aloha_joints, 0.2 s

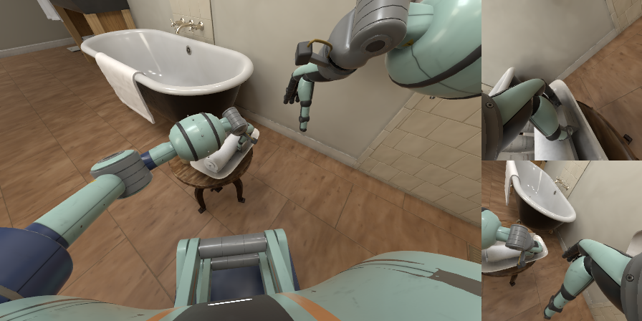R joints 99 55 -76 132 -108 94 -105, 458 -181 771, 0 0 -100, 100 0 0, 96, tips 15 -12 123, 21 106 124, 4 106 125, -13 107 122. L joints 63 6 -74 73 33 -65 27, 630 -73 507, 12 16 -98, -81 59 0, 28, tips 15 -17 124, 15 -73 125, 6 -45 63, -10 -43 56. Torso joints 62. Camera 121 -8 1002, 64 -7 -77, -10 -99 0
[1.104, 0.106, -1.290, 1.278, 0.582, -1.134, 0.479, 0.29, 0.015, -0.017, 0.124, 0.015, -0.073, 0.125, 0.006, -0.045, 0.063, -0.010, -0.043, 0.056, 1.733, 0.954, -1.323, 2.303, -1.890, 1.636, -1.838, 1.00, 0.015, -0.012, 0.123, 0.021, 0.106, 0.124, 0.004, 0.106, 0.125, -0.013, 0.107, 0.122, 0.062]

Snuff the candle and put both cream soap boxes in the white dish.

[1.098, 0.105, -1.292, 1.274, 0.577, -1.128, 0.479, 0.27, 0.014, -0.016, 0.124, 0.015, -0.074, 0.125, 0.006, -0.045, 0.063, -0.010, -0.043, 0.056, 1.733, 0.953, -1.324, 2.303, -1.890, 1.636, -1.839, 1.00, 0.015, -0.012, 0.123, 0.021, 0.106, 0.124, 0.004, 0.106, 0.125, -0.013, 0.107, 0.122, 0.062]
